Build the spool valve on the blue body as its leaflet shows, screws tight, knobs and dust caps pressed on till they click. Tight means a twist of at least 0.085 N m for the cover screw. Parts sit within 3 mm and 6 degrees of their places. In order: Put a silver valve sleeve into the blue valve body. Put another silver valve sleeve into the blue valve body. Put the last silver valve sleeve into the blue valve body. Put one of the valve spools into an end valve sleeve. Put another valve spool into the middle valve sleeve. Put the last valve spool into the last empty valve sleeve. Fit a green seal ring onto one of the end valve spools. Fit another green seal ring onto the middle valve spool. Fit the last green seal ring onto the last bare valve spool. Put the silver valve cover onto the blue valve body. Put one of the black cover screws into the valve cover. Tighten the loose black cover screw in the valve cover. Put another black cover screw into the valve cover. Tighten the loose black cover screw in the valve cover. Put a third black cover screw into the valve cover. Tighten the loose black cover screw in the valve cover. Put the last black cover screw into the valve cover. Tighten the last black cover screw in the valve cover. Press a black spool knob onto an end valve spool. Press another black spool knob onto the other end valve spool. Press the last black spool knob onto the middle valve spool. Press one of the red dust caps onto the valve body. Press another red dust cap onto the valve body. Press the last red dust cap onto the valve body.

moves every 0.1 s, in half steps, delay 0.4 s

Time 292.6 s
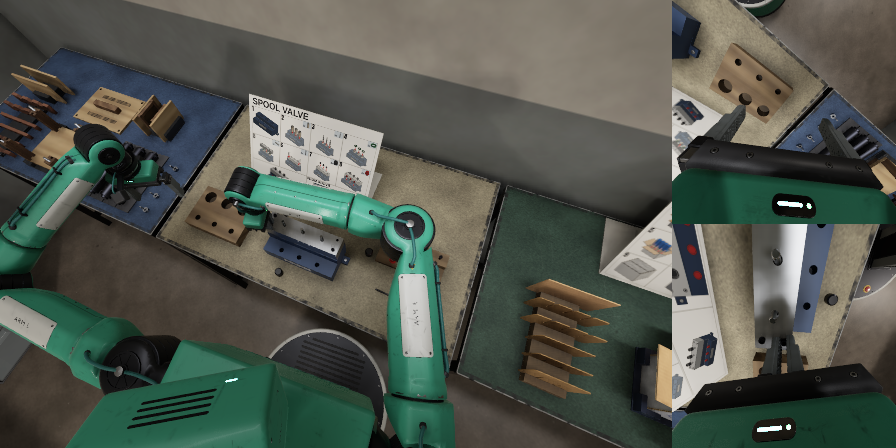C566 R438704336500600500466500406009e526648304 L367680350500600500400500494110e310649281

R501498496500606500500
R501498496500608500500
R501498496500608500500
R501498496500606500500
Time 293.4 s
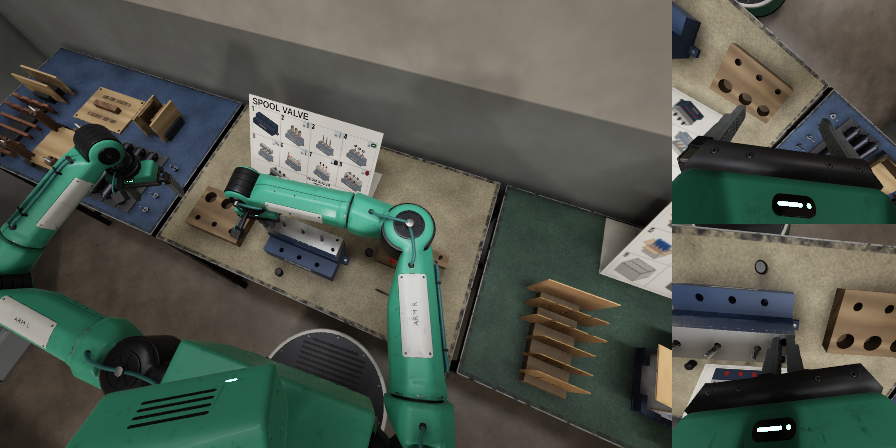C566 R438704336500600500406500535009e525647303 L367680350500600500400500494110e310649281

R501498496500606500500
R501498496500600500515
R501498496500564500510
hold
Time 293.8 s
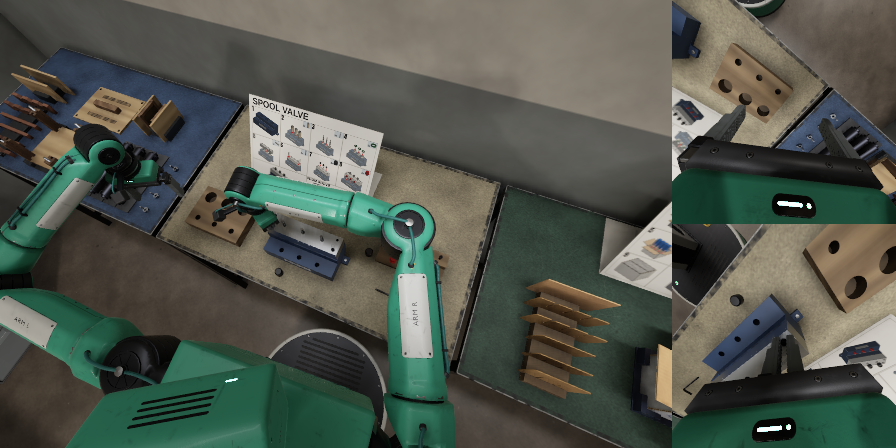C566 R438704336500600500459500591009e525645303 L367680350500600500400500494110e310649281

hold
R501498498502492501500
R501496498502458501500
R501496498500418500500
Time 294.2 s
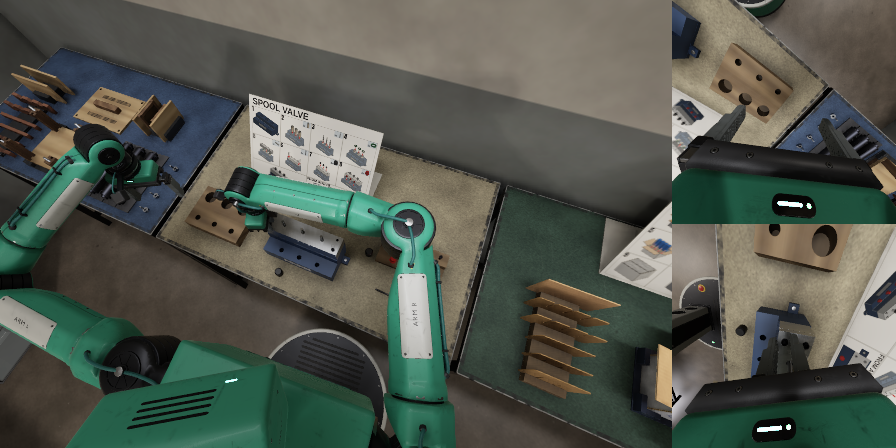C566 R438704336500600500506500600019e525645303 L367680350500600500400500494110e310649281

R501496498500398500500
R501498496500396500500
R503498497500396500500
R503498499500396500500
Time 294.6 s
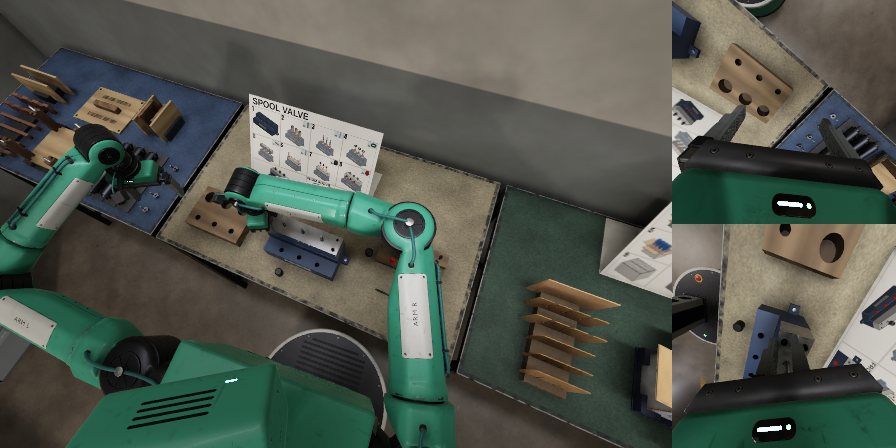C566 R438704336500600500476500597019e525645303 L367680350500600500400500494110e310649281

R501498498500396500500
R501498496502394501500
R501498496502394501500
R501498498500396500500
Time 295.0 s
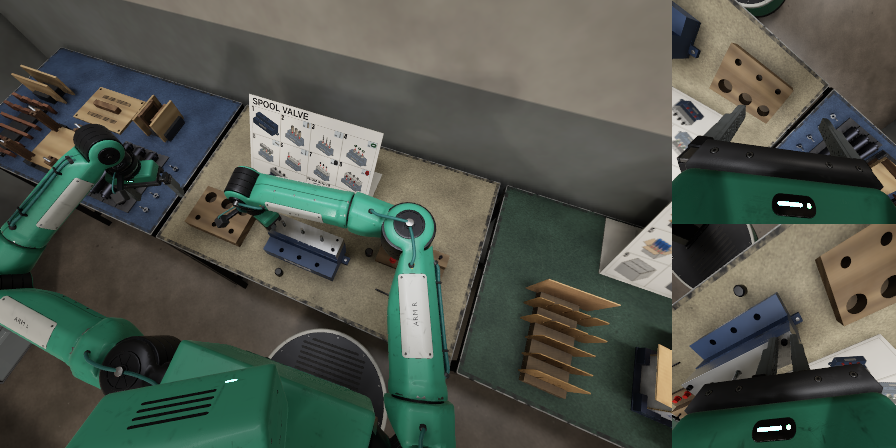C566 R438704336500600500415500553019e526646303 L367680350500600500400500494110e310649281

R501498498500396500500
R501498498500396500500
R501498498502396501500
R501498498502394501500
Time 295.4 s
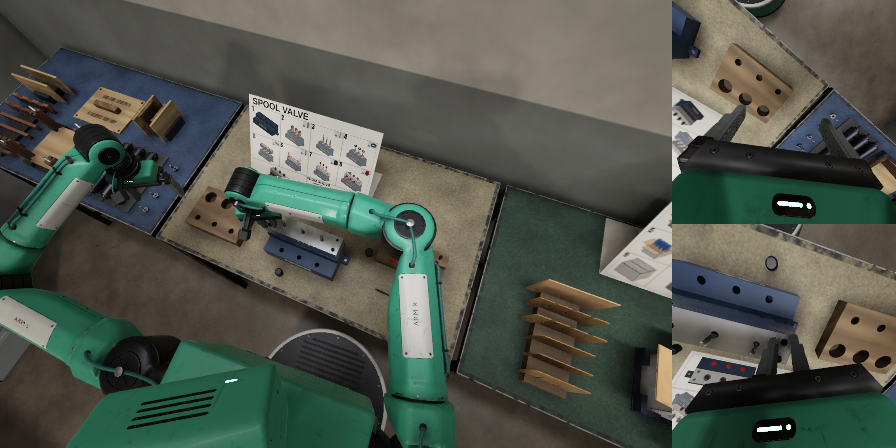C566 R438704336500600500402500478019e525646303 L367680350500600500400500494110e310649281

R503498497500394500500
R501498496500396500500
R501498498500396500500
R501498498500394500500
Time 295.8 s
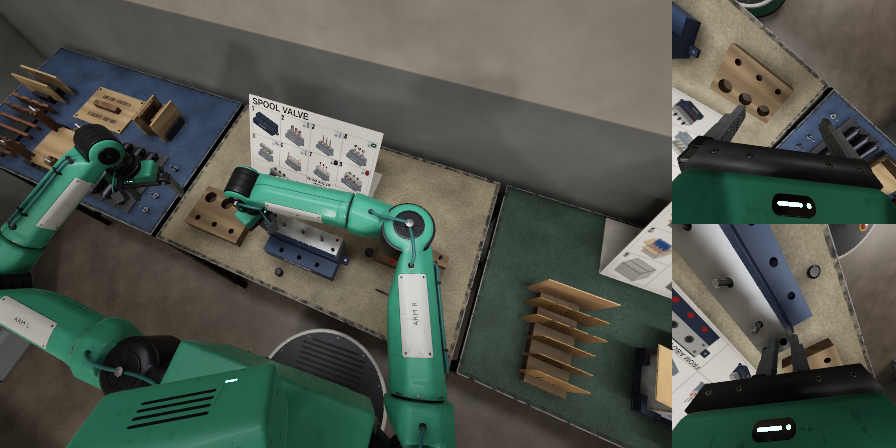C566 R438704336500600500446500416019e526647303 L367680350500600500400500494110e310649281

R501498496500396500500
R501498496500396500500
R501498496500396500500
R501498498500394500500
